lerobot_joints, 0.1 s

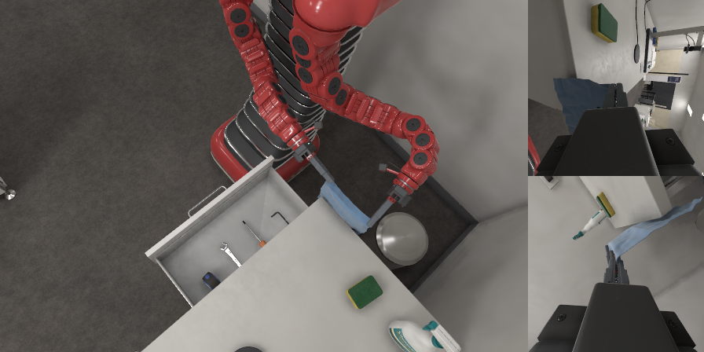R joints -60 4 -12 26 23 -17 88, 236 456 287, 0 99 -17, -67 -13 -73, 2. L joints 93 11 19 22 101 -34 29, 238 637 287, 88 12 -46, 45 6 89, 2. Torso joints 678. Camera 739 561 1395, -29 -21 -93, -75 66 9
{"right_j1.pos": -59.7, "right_j2.pos": 4.3, "right_j3.pos": -12.4, "right_j4.pos": 26.2, "right_j5.pos": 23.1, "right_j6.pos": -17.0, "right_j7.pos": 87.7, "right_grip.pos": 2, "left_j1.pos": 93.4, "left_j2.pos": 10.8, "left_j3.pos": 18.6, "left_j4.pos": 21.9, "left_j5.pos": 101.3, "left_j6.pos": -33.7, "left_j7.pos": 28.8, "left_grip.pos": 2, "t1.pos": 677.5}

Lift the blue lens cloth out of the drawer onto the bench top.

{"right_j1.pos": -56.1, "right_j2.pos": 4.8, "right_j3.pos": -10.8, "right_j4.pos": 25.1, "right_j5.pos": 29.2, "right_j6.pos": -16.8, "right_j7.pos": 85.0, "right_grip.pos": 5, "left_j1.pos": 89.8, "left_j2.pos": 10.2, "left_j3.pos": 18.8, "left_j4.pos": 22.6, "left_j5.pos": 98.7, "left_j6.pos": -32.6, "left_j7.pos": 31.1, "left_grip.pos": 0, "t1.pos": 677.6}
